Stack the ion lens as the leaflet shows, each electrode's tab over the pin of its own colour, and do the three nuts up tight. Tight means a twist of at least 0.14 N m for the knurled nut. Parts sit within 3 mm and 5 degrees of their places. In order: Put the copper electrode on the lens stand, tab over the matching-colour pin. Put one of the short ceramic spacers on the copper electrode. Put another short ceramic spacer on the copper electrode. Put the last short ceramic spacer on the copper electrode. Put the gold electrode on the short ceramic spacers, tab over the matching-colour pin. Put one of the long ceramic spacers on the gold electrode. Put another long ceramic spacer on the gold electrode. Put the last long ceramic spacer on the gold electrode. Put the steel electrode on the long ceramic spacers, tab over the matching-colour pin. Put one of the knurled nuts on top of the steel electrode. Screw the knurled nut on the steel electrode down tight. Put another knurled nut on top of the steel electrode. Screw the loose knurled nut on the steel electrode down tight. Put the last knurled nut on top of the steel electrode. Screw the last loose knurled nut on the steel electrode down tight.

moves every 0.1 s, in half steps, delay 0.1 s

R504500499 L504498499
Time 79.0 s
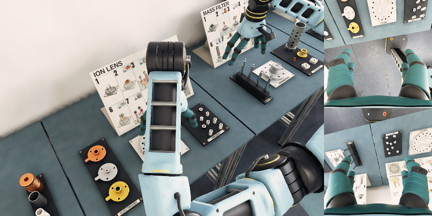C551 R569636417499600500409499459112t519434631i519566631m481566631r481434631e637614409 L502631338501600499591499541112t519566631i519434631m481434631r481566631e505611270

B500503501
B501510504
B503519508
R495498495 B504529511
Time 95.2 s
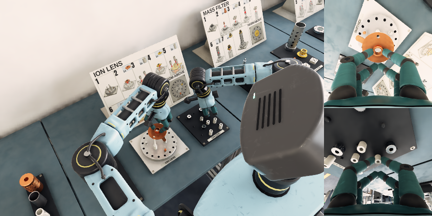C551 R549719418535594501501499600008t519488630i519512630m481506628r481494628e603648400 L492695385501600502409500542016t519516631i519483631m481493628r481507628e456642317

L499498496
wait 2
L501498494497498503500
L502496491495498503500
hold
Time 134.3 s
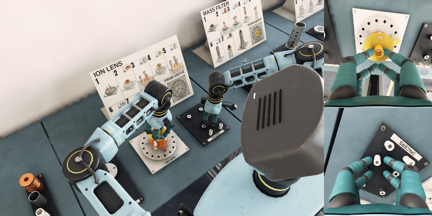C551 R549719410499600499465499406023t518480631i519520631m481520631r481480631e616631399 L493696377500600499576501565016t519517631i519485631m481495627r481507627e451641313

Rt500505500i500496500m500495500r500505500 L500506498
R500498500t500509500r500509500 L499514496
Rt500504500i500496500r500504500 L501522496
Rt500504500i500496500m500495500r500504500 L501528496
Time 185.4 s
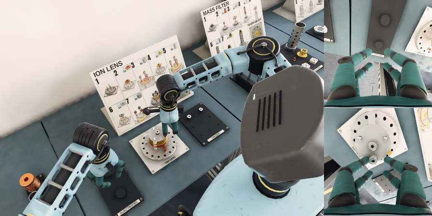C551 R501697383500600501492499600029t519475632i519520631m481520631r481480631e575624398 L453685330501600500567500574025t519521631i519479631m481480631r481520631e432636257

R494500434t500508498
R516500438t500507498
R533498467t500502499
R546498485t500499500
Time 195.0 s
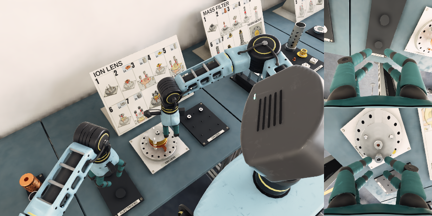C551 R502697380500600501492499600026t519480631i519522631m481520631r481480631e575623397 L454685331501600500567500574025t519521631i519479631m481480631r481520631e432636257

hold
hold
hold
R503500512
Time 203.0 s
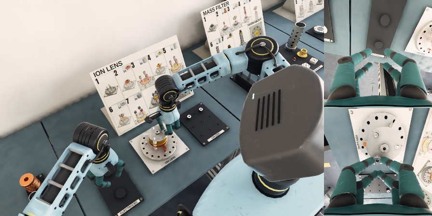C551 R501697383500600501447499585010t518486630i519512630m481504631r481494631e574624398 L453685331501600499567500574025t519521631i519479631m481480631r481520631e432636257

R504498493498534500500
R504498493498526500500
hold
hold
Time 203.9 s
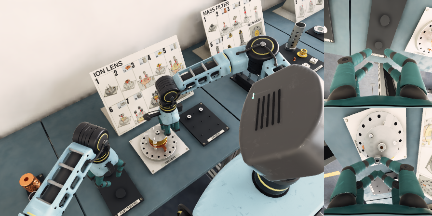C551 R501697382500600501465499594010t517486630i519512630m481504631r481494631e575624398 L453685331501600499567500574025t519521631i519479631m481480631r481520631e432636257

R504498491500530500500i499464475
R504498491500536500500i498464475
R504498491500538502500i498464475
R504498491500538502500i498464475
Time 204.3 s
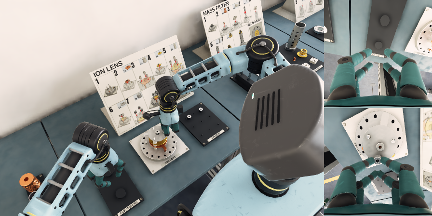C551 R501697382500600501475499597010t517486630i519512630m481504631r481494631e574623397 L453685331501600499567500574025t519521631i519479631m481480631r481520631e432636257

R504498491500532500500i498464475e495492497
R502498493500522500500t502523488i498464475
Ri498464475
Ri498464475
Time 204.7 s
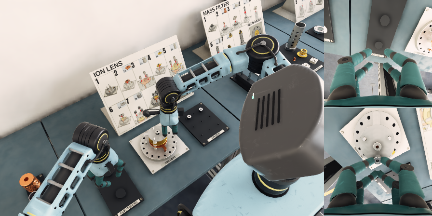C551 R502697381501600501495499600010t517486630i519512630m481504631r481494631e574622397 L453685331501600499567500574025t519521631i519479631m481480631r481520631e432636257

Ri498464475
Ri498464475
Ri498464475
R503498495500508500500i498464475
R502498493500516500500i498464475
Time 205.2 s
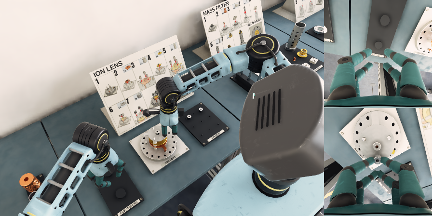C551 R502697381500600501497499600010t518486630i519512630m481504631r481494631e574622397 L453685331501600499567500574025t519521631i519479631m481480631r481520631e432636257

R502498493500522500500i498464475
R502498493500522500500i498464475
R502498493500518500500i498464475
Ri498464475
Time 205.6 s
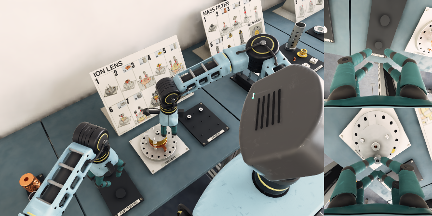C551 R502697380501600501507499600010t518486630i519512630m481504631r481494631e574622397 L453685331501600499567500574025t519521631i519479631m481480631r481520631e432636257

Ri498464474
Ri498464474
Ri498464474
Ri498464474
Rt501512495i498479490m500479488r500520489
Rt500499500i500499500m500501500r500501500
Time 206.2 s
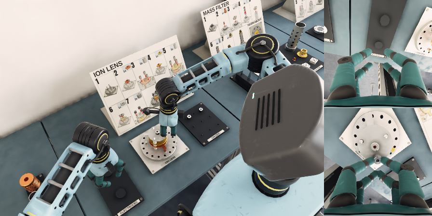C551 R502697380501600501511498599010t518486630i519512630m481504631r481494631e574622397 L453685331501600499567500574025t519521631i519479631m481480631r481520631e432636257

Rt500498500i500502500m500502500r500498500
Rt500496500i500504500m500504500r500496500
Rt500491500i500507499m500513499r500486499
Rt500491501i500508500m500515500r500487500
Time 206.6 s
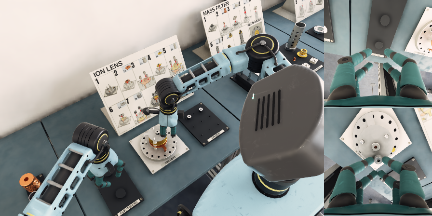C551 R501697380501600501511499599018t518483630i519517631m481507631r481491631e574622397 L453685331501600499567500574025t519521631i519479631m481480631r481520631e432636257

Rt500496501i500507500r500489500
Rt501501501i500502500m500507500
R505488503
R510468508
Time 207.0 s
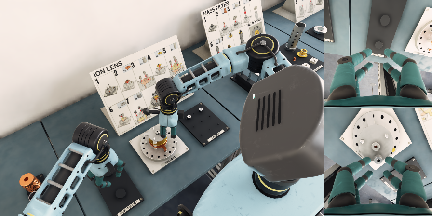C551 R502697380501600501511499599029t518478631i519523631m481521631r481479631e574622397 L453685331501600499567500574025t519521631i519479631m481480631r481520631e432636257

R528458528500504502500r500499500
R551464557500510502500i500499500
R575486587498516500500t500499500
R592514605498522499500
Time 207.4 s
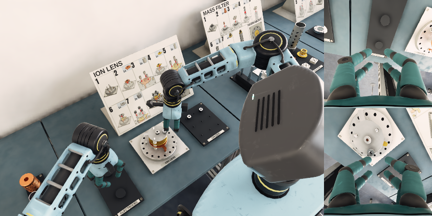C551 R506692385500600502514498599027t519479631i519522631m481521631r481478631e579620398 L453685330501600500567500574025t519521631i519479631m481480631r481520631e432636257

R597540612500528498500e592518515
R594562607500530500500
R582572593502526500500
R566578575502520500500
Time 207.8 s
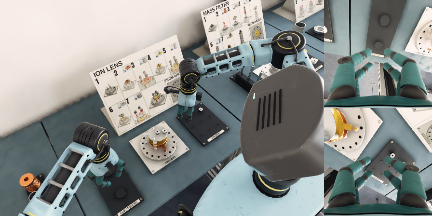C551 R521698403500600500529500596028t519478631i519522631m481522631r481478631e594622401 L453685331501600499567500574025t519521631i519479631m481480631r481520631e432636257

R548572554502514500500
R531564534
R516548517
hold
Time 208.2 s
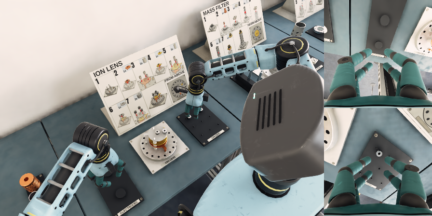C551 R528709412500600500536500593028t519478631i519522631m481522631r481478631e600628402 L453685331501600499567500574025t519521631i519479631m481480631r481520631e432636257

hold
hold
hold
R500518498
R500534498
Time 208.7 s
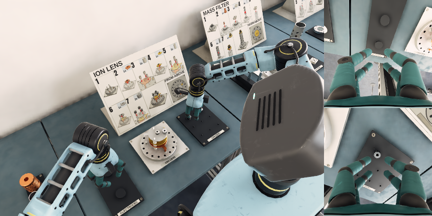C551 R529712413500600501536499593028t519478631i519522631m481522631r481478631e600630402 L453685331501600499567500574025t519521631i519479631m481480631r481520631e432636257

R497542497
R497536497
R500522498
R501512498
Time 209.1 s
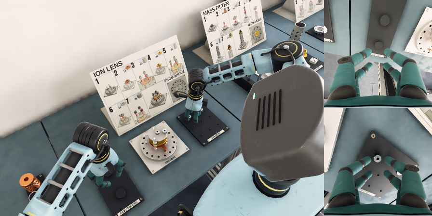C551 R528718413501600501536499593028t519478631i519522631m481522631r481478631e598632402 L453685331501600499567500574025t519521631i519479631m481480631r481520631e432636257

hold
hold
hold
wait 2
Rt500505500i500490500m500495500r500505500
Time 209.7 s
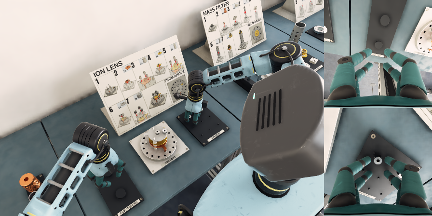C551 R528720413500600501536499593028t519478631i519522631m481522631r481478631e598633402 L453685331501600499567500574025t519521631i519479631m481480631r481520631e432636257

hold
Rt500505500i500496500m500495500r500505500
Rt500505500i500496500m500495500r500505500
Rt500505500m500495500r500505500
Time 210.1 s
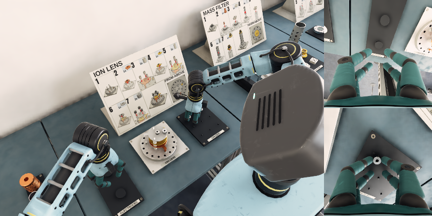C551 R528720413500600501536499593016t519483631i519515631m481517631r481483631e598633402 L453685331501600499567500574025t519521631i519479631m481480631r481520631e432636257

Rt500502499i500496499m500496499r500503499
Rt500505497i500490496m500492496r500508496
R502498500t500509496i500484493m500487494r500513494
Ri500484493m500487494r500513494
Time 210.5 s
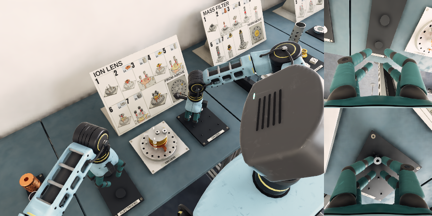C551 R528720413500600501536499593013t519485630i519514631m481511629r481489629e598633402 L453685331501600499567500574025t519521631i519479631m481480631r481520631e432636257

Rt500510496i500484493
hold
hold
R501480498
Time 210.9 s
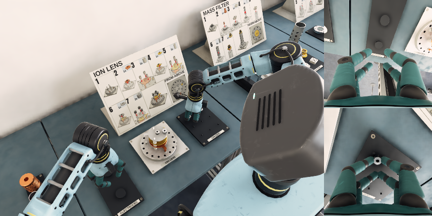C551 R528720413500600501536499593011t519485630i519513631m481506627r481494627e598633402 L453685331501600499567500574025t519521631i519479631m481480631r481520631e432636257

R499460494500502500500
R487436482500508500500e498470499
R473420463500516500500e485460497
R447414437500532500500
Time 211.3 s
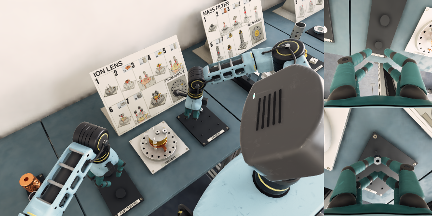C551 R528715412500600501538499593011t519485630i519513631m481506627r481494627e599631402 L453685331501600499567500574025t519521631i519479631m481480631r481520631e432636257

R427416413500548498500
R413420398500562498500
R405424391500570500500
R403428388498574500500e401460475
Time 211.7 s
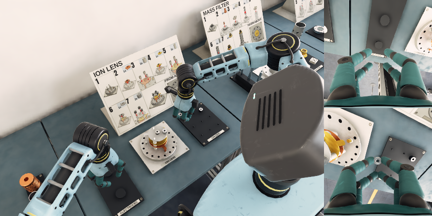C551 R515699398501600501562498578011t519485630i519513631m481506627r481494627e591624401 L453685331501600499567500574025t519521631i519479631m481480631r481520631e432636257

R403432388498574500500
R406448393498568500500
R412466400500558500500
R426494415500542502500
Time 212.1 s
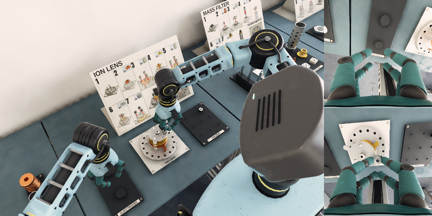C551 R499689381502600500588498548011t519485630i519513631m481506627r481494627e575617396 L453685331501600499567500574025t519521631i519479631m481480631r481520631e432636257

R442514432500530502500
R464528455
R484532475
R496524491
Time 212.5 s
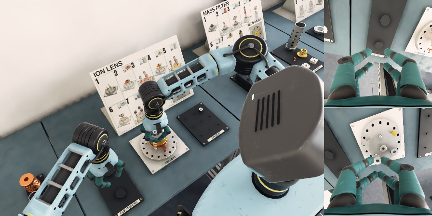C551 R489691370502600500595498533011t519485630i519513631m481506627r481494627e562618390 L453685331501600499567500574025t519521631i519479631m481480631r481520631e432636257

hold
hold
hold
hold
hold
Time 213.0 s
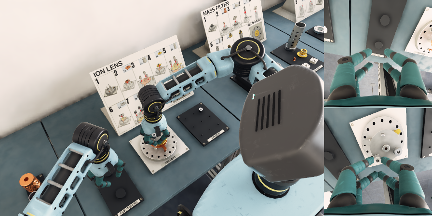C551 R489694370501600500595499532011t519485630i519513631m481506627r481494627e561619390 L453685331501600499567500574025t519521631i519479631m481480631r481520631e432636257

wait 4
R502500501
hold
R502504501
R504506499
R504508499
